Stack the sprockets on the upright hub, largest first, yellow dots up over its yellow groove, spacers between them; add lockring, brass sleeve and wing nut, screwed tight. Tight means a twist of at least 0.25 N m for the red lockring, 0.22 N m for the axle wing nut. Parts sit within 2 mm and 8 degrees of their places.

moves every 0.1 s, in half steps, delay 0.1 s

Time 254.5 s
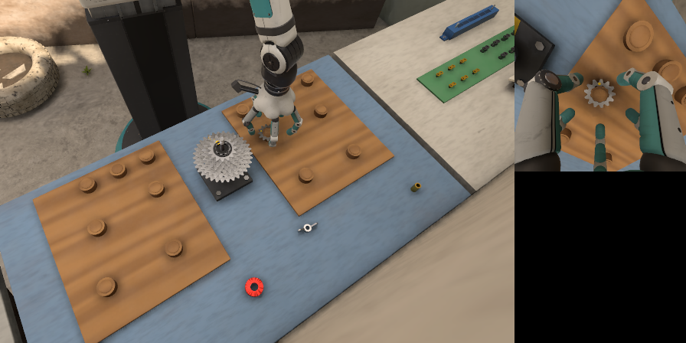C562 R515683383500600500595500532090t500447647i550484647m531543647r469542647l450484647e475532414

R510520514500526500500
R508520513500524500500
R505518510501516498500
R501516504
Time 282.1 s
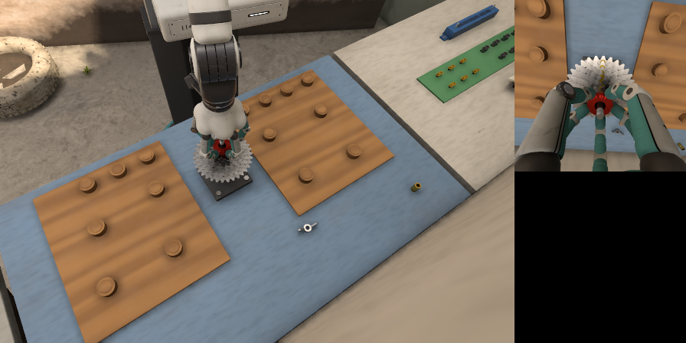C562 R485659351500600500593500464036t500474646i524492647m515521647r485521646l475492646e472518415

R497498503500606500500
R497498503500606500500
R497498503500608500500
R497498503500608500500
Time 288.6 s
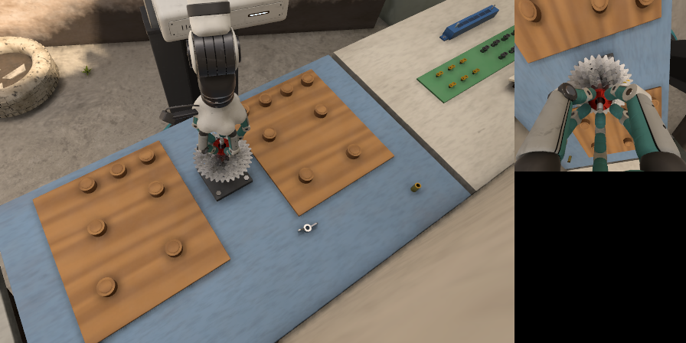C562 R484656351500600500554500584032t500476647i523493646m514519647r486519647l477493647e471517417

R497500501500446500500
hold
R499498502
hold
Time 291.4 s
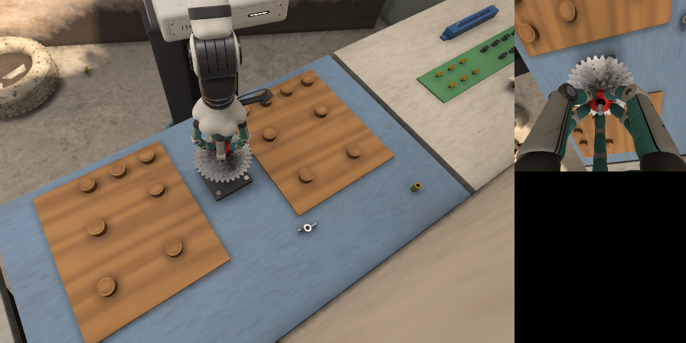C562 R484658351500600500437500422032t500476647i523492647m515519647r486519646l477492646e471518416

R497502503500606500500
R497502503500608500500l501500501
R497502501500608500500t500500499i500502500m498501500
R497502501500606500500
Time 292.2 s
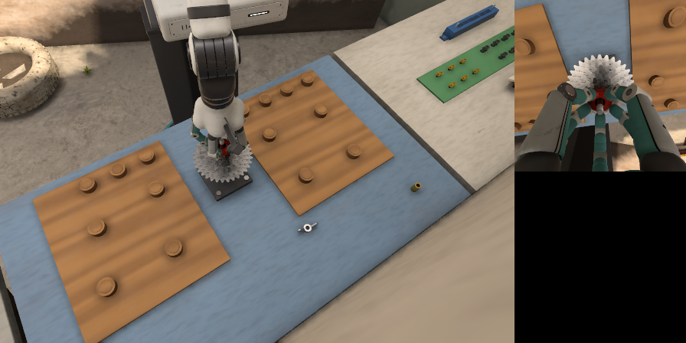C562 R484658351500600500421500561032t500476646i523493646m513520647r486519647l477494647e471518416

R500502500500580500500m501499500r500500499
R497500501500538500500m501499500l501499499
Rt500499500i500501500m501499500l501498500
R497502501500502500500i500500501
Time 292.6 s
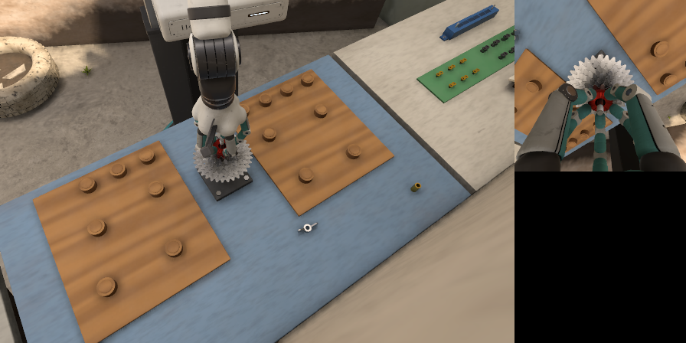C562 R484658351500600500456500590032t500476647i523493646m514520647r486519647l477493646e471518416

Ri500500501l500499500
Rl500499500
R497498501i501500500
R499494502i501500500
R499492502500474500500
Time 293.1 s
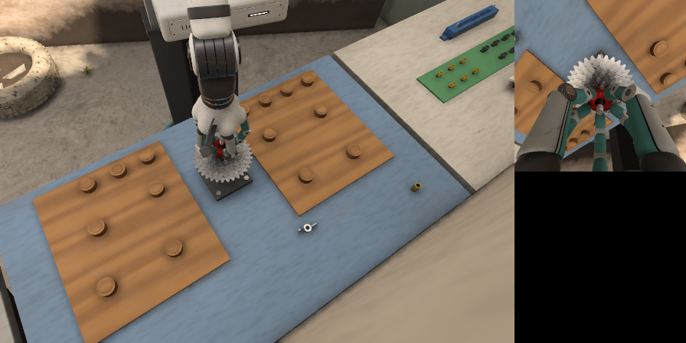C562 R484657351500600500456500590032t500476647i523493647m514519647r486519646l478492646e471518416

R497494501500432500500
R497498501500404500500l500501500
R497498501500396500500
R499498502500394500500
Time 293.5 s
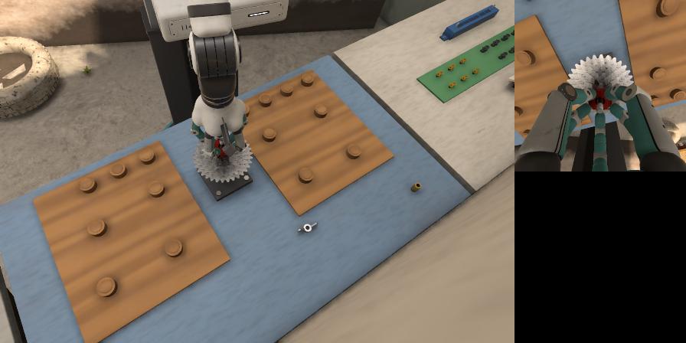C562 R484657351500600500418500557032t500476647i523493647m514519647r486519646l478492646e471517417

R499498502500394500500
R497500501500396500500
R497498501501396498500
R497498501501394498500
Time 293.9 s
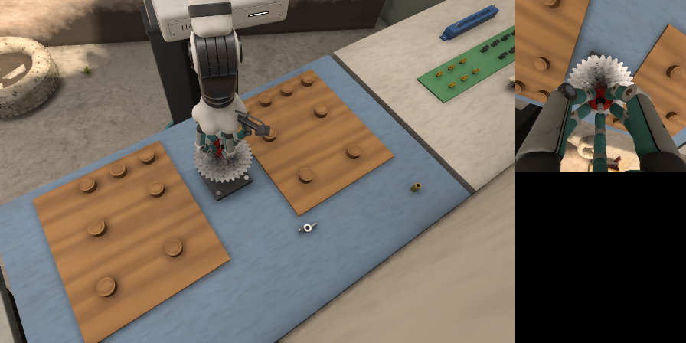C562 R484657351500600500401500483032t500476647i523493647m514519647r486519646l478493646e471517417

R497498501500394500500
R497500501500396500500
R499500502500396500500
R497498501500396500500
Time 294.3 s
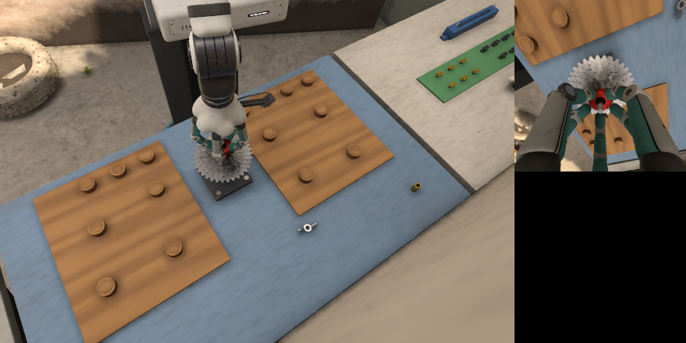C562 R484657351500600500441500419032t500476647i523493647m514519647r486519646l478493646e471517417

R497498501500394500500
R497498501500394500500
R499498502500396500500
R499498502500396500500
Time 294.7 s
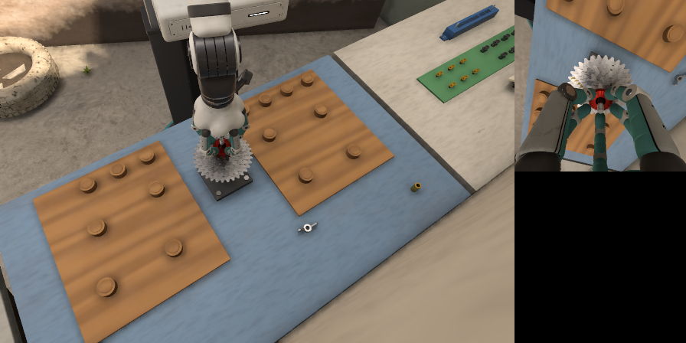C562 R484657351500600500515500401032t500476647i523493647m514519647r486519646l478493646e471517417

R497500501500394500500
R497500501500394500500
R497498501500396500500
R499498502500396500500
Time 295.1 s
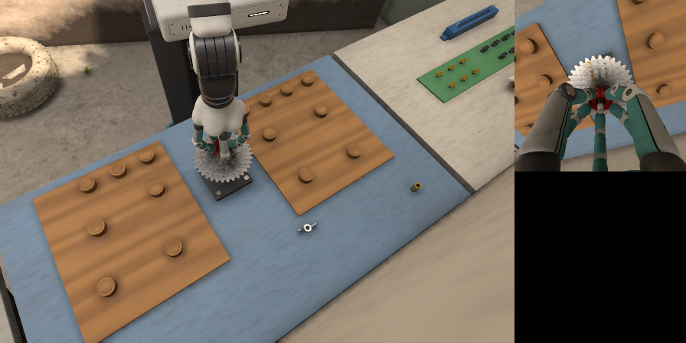C562 R484657351500600500580500440032t500476647i523493647m514519647r486519646l478493646e471517417

R499498502500396500500
R497498501500396500500
R497498501500394500500
R497498501500394500500
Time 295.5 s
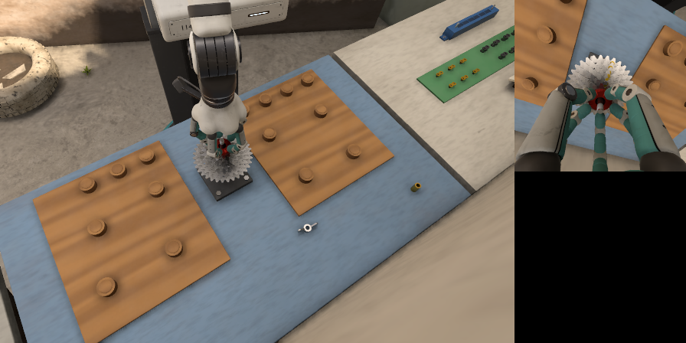C562 R484657351500600500599500512032t500476647i523493647m514519647r486519646l478493646e471517417

R499500502500396500500
R499500502500396500500
R497498501500394500500
R497498501500394500500
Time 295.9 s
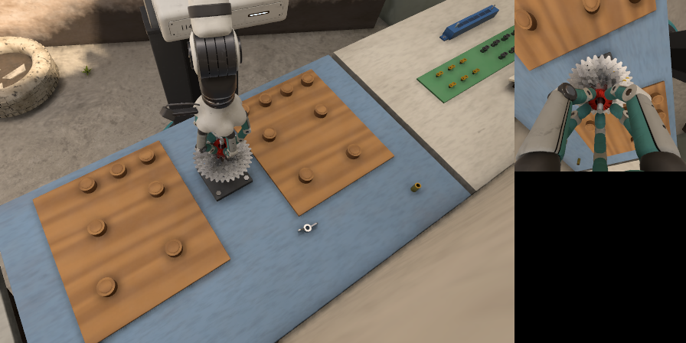C562 R485657351500600500562500578032t500476647i523493647m514519647r486519646l478493646e471517417

R497498503500408500500
R499498504500448500500
R497498501501482498500
hold
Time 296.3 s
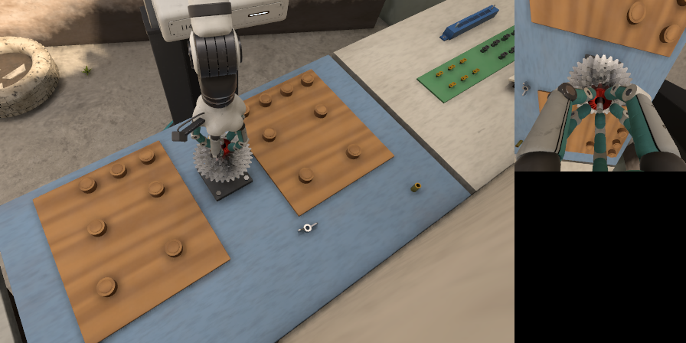C562 R484657351500600500514500599032t500476647i523493647m514519647r486519646l478493646e471517417

hold
R499504502
R499510502498508499500
R497508501500544500500
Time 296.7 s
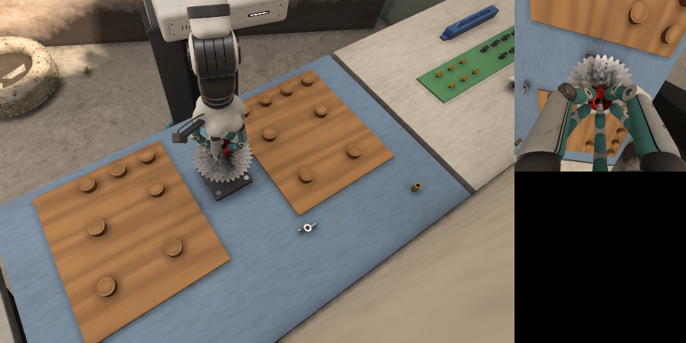C562 R484657351500600500514500599032t500476647i523493647m514519647r486519646l478493646e471517416

R497502501500582500500
R497502501500602500500l500499500
R497502501500606500500i499500500
R497502501500606500500m499501500l500498501
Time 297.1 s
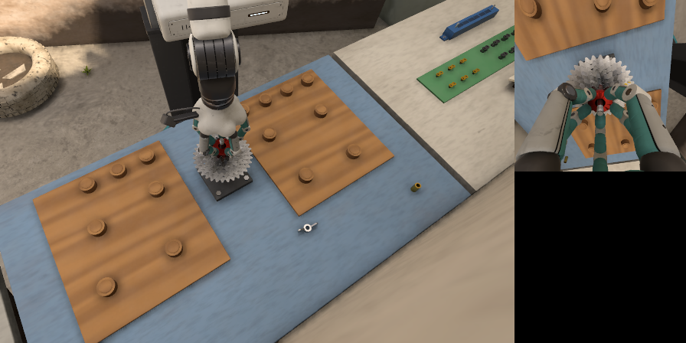C562 R484658351500600500566500575032t500476647i523493647m515519647r486520646l477494646e471518416

R497502501500606500500t500501500
R497502501500608500500
R497502501500608500500
R499502502500606500500
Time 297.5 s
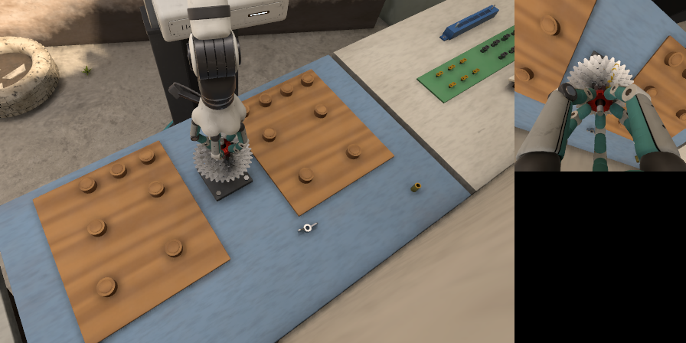C562 R484658351500600500600500507032t500476647i523493647m515519647r486520646l477494647e471518416

R499502502500606500500r500499501l500497501
R497502501500606500500m499500500l500497500
R497502501501606498500
R497502501501608498500
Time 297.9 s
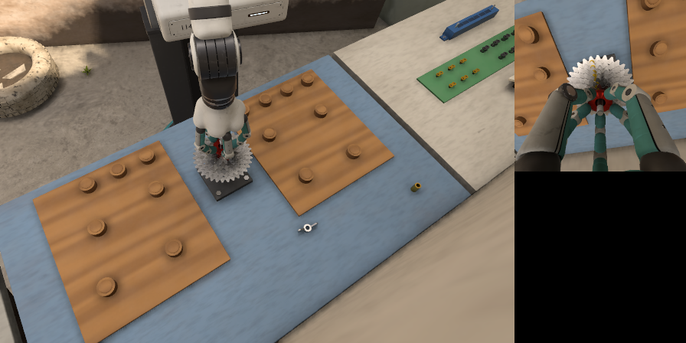C562 R484658351500600500576500435032t500476647i523492647m514520647r486519647l477492647e471518416

R497502503500608500500r500500499
R497502503500606500500i500501499m499500499
R499502502500606500500
R497502501501606498500m498500499
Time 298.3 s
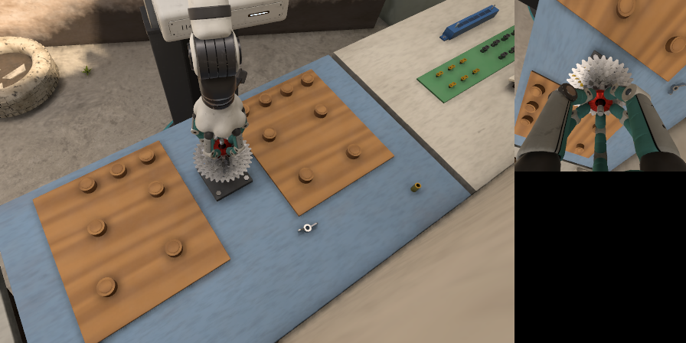C562 R484658351500600500509500400032t500476647i523492647m514520647r486520647l477491647e471518416

R497500501501606498500
R497500501500608500500l500501500
R499502502500608500500t500500499
R499502502500606500500r499499500
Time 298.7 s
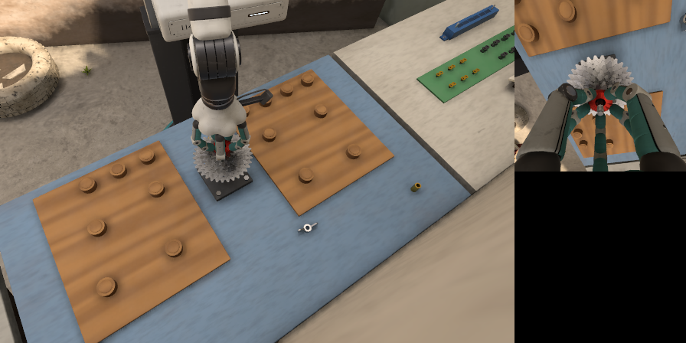C562 R484658351500600500437500423032t500476647i523492646m514520646r486520646l477492647e471518416

R497500501500606500500
R497500501500606500500i500501501m499499501
R497500501500606500500t500502499i497501499m498497499r502497498l504502498
R497502503500606500500t500504498i493502497m496494497r505494497l508503496
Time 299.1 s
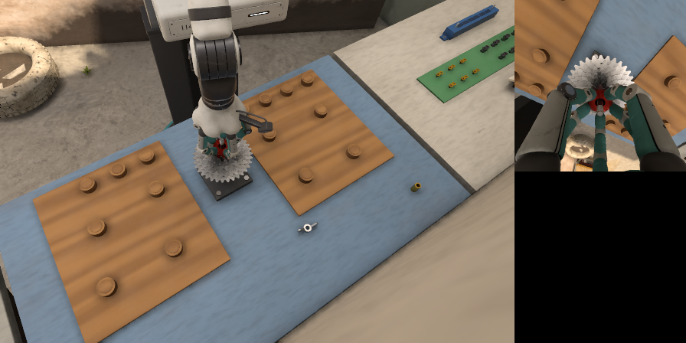C562 R484658351500600500401500489032t500476646i523492646m513519646r486519646l477492647e471518416

R499502504500606500500t500505498i492503496m495493496r505493496l510503495
R499502502500606500500t500504498i492503496m495494496r505493496l510502496
R499502502500606500500t500504499i491504496m494493496r505492496l511503496
R499502502498606499500t500505498i490505495m493492495r506491495l512503495
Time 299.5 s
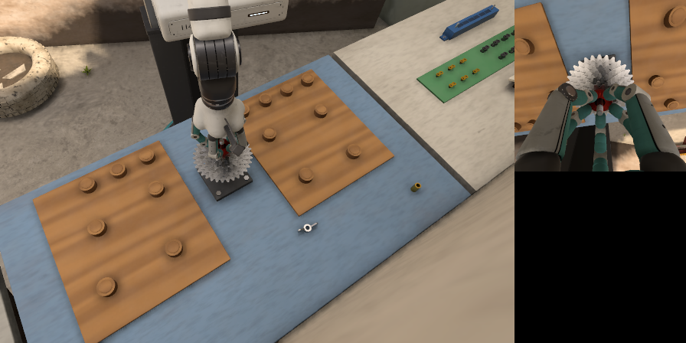C562 R484658351500600500421500561028t500479645i521492646m514517646r487518645l478494646e471518416

R499502502498580499500t500506497i489505494m492491494r507490494l513503494
R497502501500538500500m492491494
Rt500504498i491504495m493493495r505492495l511502495
R497502501500502500500t500503499i492504496m494494496r504493496l509502496
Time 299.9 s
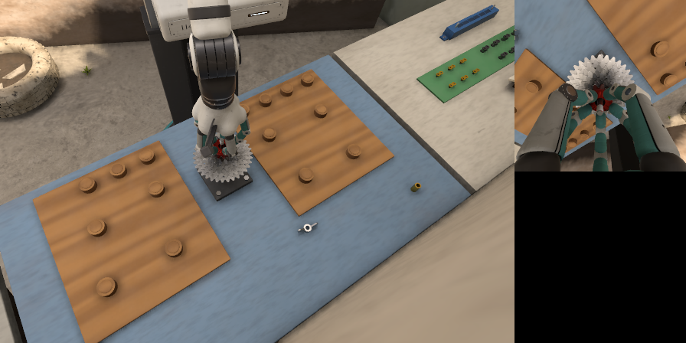C562 R484658351500600500456500590027t500479645i522492646m514517646r488518645l478494646e471518416

Ri493504496m495495496r504493497
R497498501t500501499i494503497m496496497r503495497l507501497
R497494501t500496500i500501499m499501499r499500499l501499499
R497492501500474500500t500491501i506499500m503507500r495505500l494497500
R498492499500432500500t500490502i508499501m505508501r494507501l492497501
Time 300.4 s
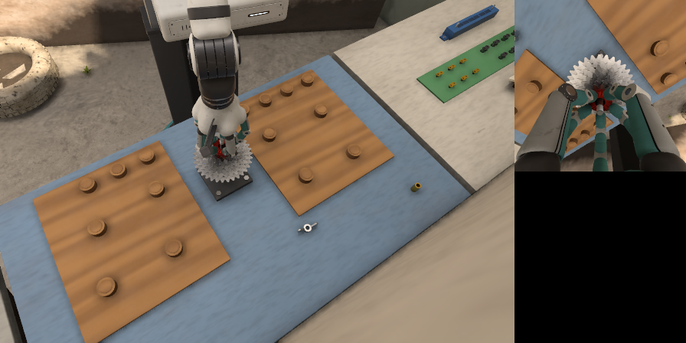C562 R484658351500600500456500590028t500478645i522492646m514517645r488518645l478494646e471518416

R499496502500406500500l492497501
R499498502500398500500
R497498501500396500500
R497498501500396500500
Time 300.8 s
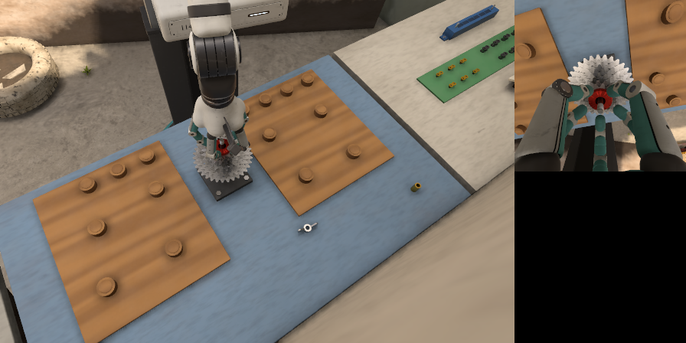C562 R485657351500600500413500550045t500469647i529491647m518525646r482525646l470490647e471517417

R497500501500396500500
R499500502500396500500
R499498502500398500500
R497498501500398500500
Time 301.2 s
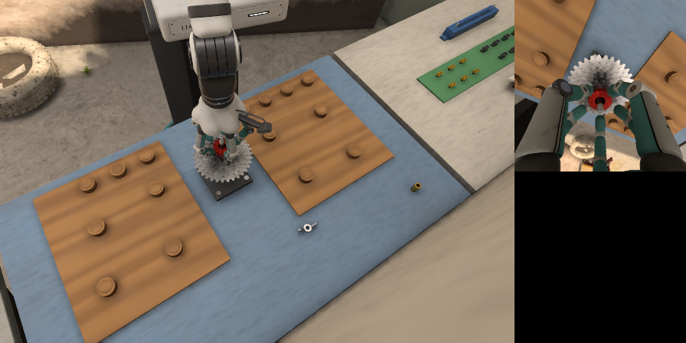C562 R484657351500600500403500475046t500469647i529491647m519525646r482525646l470490647e471517417

R497498501501396498500
R497498501501396498500
R497498501500398500500
R497500501500398500500
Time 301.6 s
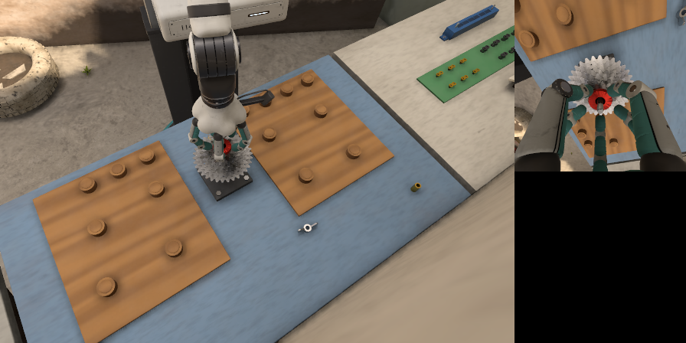C562 R484657351500600500447500415046t500469647i529491647m519525646r482525646l470490647e471517417

R499500502500396500500
R499498502500396500500
R497498501500396500500
R497498501500396500500
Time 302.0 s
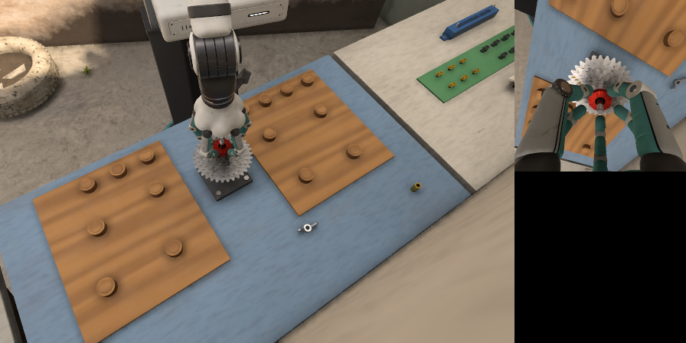C562 R485657351500600500520500402046t500469647i529491647m519525646r482525646l470490647e471517417

R497498501500398500500
R499498502500398500500
R499504502500422500500
R497514501500464500500
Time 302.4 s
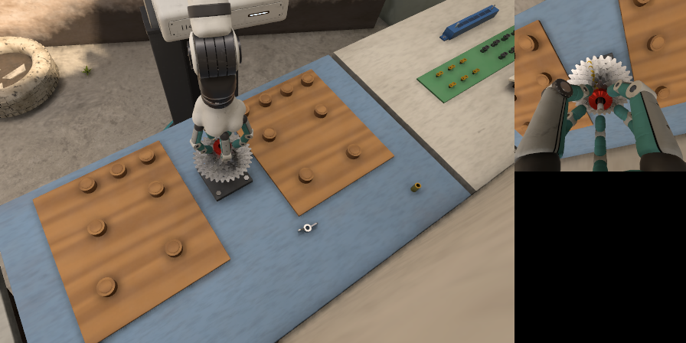C562 R484657351500600500582500443046t500469647i529491647m519525646r482525646l470490647e471517417

R497514503
R497506501
hold
hold
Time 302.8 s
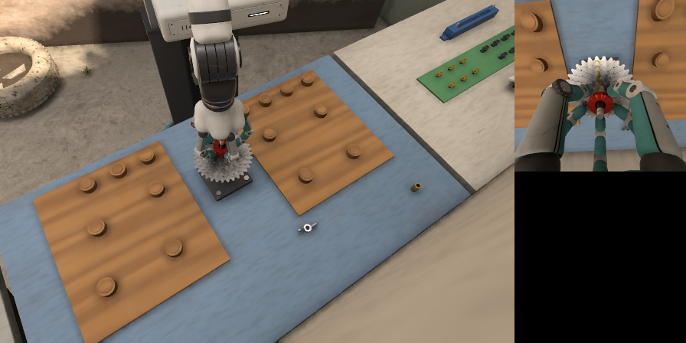C562 R484659351500600500590500457046t500469647i529491647m519525646r482525646l470490647e472518415

Ri499500500
Rt500504500i496501500m498498500r502498500l504501500
Rt500505500i495501500m497497500r502497500l505502500
R499498502500502500500t500505500i495502500r502497500
R499498502500504500500t500505500i498501500m498496500r502497500l505502500
R497500501498504499500t500501500i500500499m498496501r500500501l501500500
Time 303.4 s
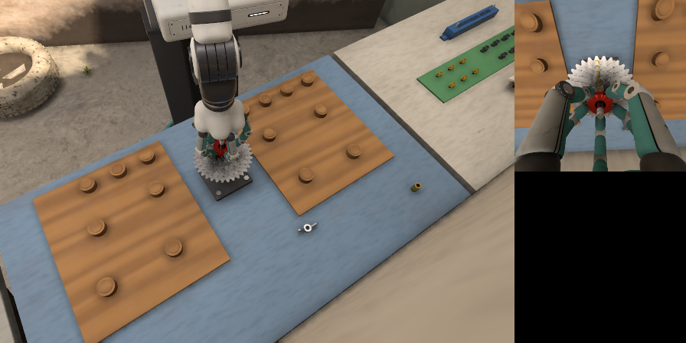C562 R484659351500600500590501456040t500473647i526491647m517523646r483523646l473491647e472518415

R497500501t500504498i494502497m497496498r503496498l506502497
R499500502501504498500t500512494i482506491m490487492r509486492l516505492
R497500501501510498500t500519490i473509485m484479485r515479486l525508486
R497498501500546500500t500516492i479507489m488484489r512483489l521507489
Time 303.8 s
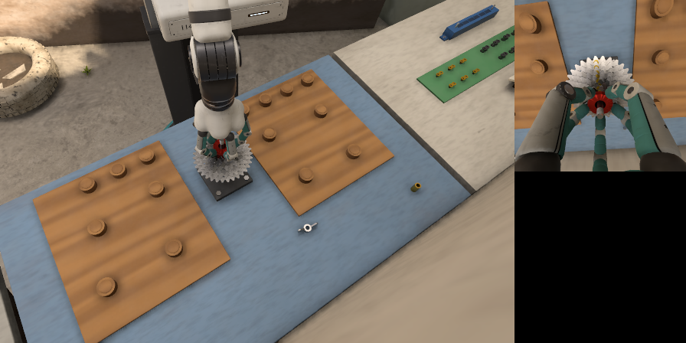C562 R484659351500600500589500454037t500474647i525492646m516521646r484522646l475492646e471518415

R497500501500584500500t500517491i476508486m486481486r514481487l524507486
R499504502500602500500t500511494i482507490m490487491r509486491l517505490
R499506502500606500500i481508490m489487491r509485491l518504490
R499504502500606500500t500510495i480508489m488486490r509484490l519504489
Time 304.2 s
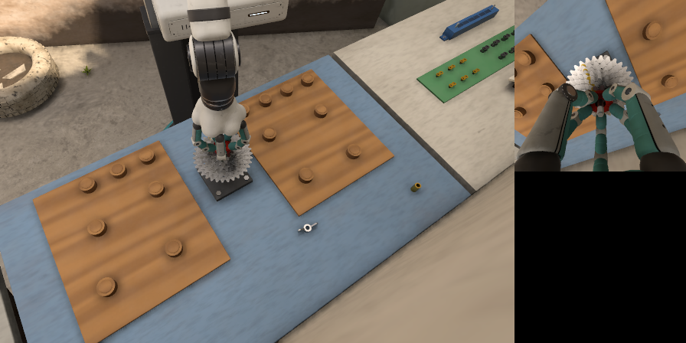C562 R484658351500600500555500417027t500480644i521491645m515517644r488519644l478495645e471518415

R497504501500608500500t500511494i479509487m487485489r510483489l520504488
R497506501500608500500t500512494i479509487l521505488
R497506501500608500500t500513493i477510486m486484488r511482488l522505487
R497504501500608500500i476510485m485483487r512481487l523505486
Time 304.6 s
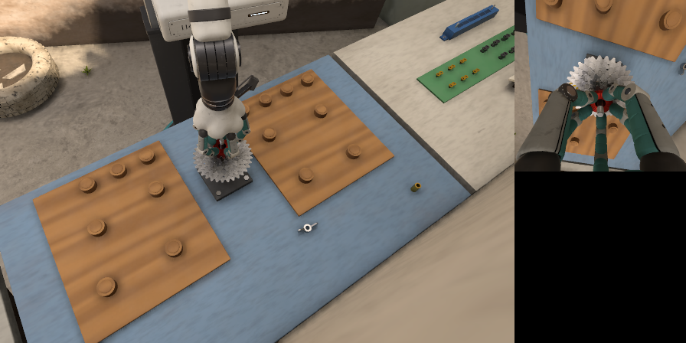C562 R484658351500600500480500402027t500481644i520491645m515517644r488519644l478495645e471518415

R497504501500606500500t500514492i475510484m484482486r512480486l524505485
R499504502500606500500
R499504502499608502500
R499504502499588502500
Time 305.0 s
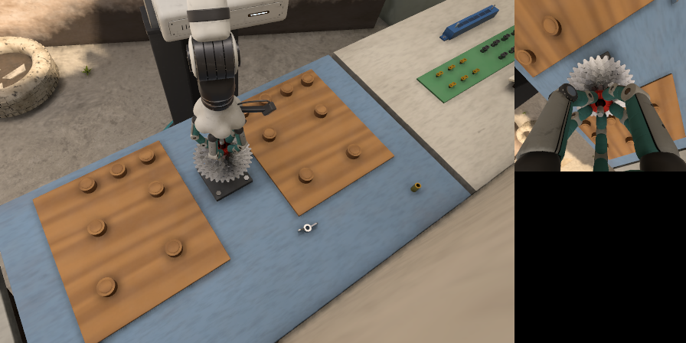C562 R484658351501600500417501444027t500481644i520491645m515517644r489519644l479495645e471518415

R497504501500546500500
hold
hold
R497504501500522500500
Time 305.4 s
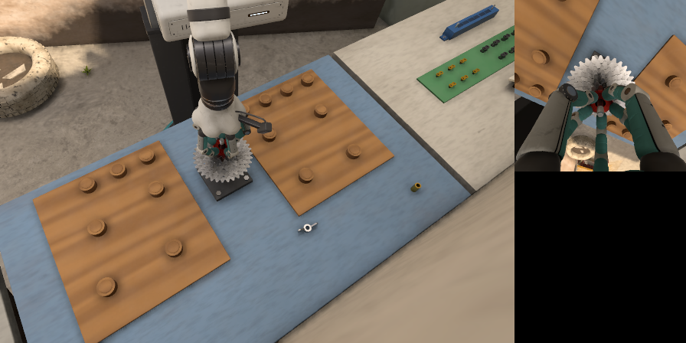C562 R484658351501600500402501480027t500481644i520491645m515517644r489519644l479495645e471518415

R497504501500540500500
R497504501502532501500
hold
hold
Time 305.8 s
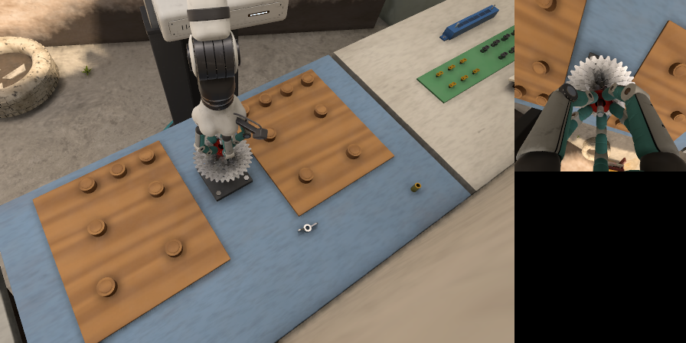C562 R484658351501600500400501499027t500481644i520491645m515517644r489519644l479495645e471518415

hold
R497504501500540500500
R497504501500572500500
R497504501502556501500
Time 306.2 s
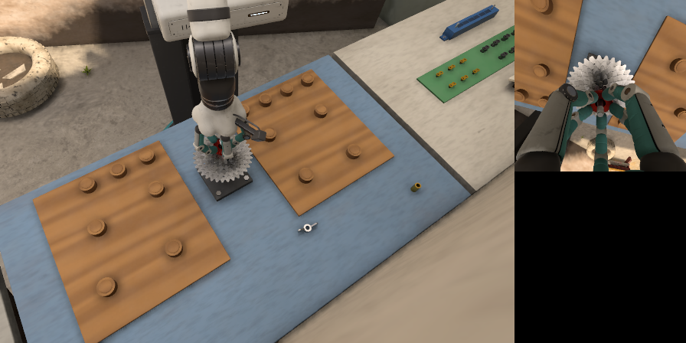C562 R484658351501600500401501510027t500481644i520491645m515517644r489519644l479495645e471518416

R497504501502522501500
hold
hold
R497504501500496500500t500512493i479510486m485485488r510482488l521504487
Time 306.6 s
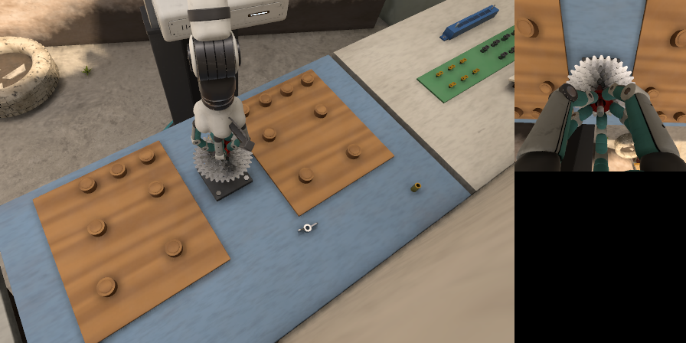C562 R484658351500600500406500533027t500481644i520490645m515516644r489519644l479496645e471518415

R497504501500490500500t500501498i492506494m493495495r502492496l509500495
R497504501502486501500t500488502i508500500m503508501r493505501l493495501
R499504502502486501500t500484503i514498502m507512503r491510503l488494502
R499504502500488500500t500482503i516498502m508514503r490512503l486494502
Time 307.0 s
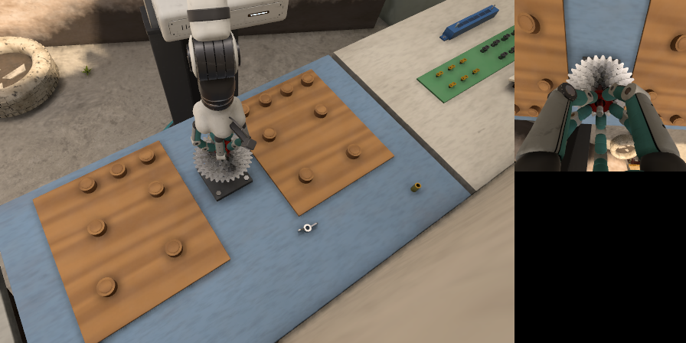C562 R484659351500600500404500527028t500479643i521491644m514517644r488519644l478494644e471518415

R497502501500490500500t500490502m505508502r494508502l489496502
R497498501500492500500t500498501i504499501r498503501l496499501
R497498501500494500500t500501500
Ri499500500l501500500
